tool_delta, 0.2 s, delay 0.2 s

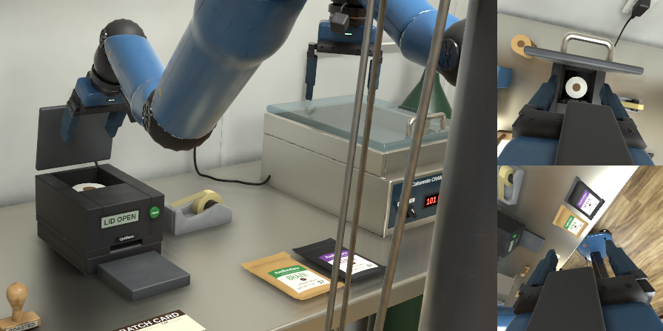R 176 272 1274, 0 100 0, 100 0 -10, 94. L -275 395 1374, -34 84 41, 77 0 63, 83. Camera 620, 2 31 95, 100 -7 0

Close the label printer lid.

R501499501 L569501460500508500511
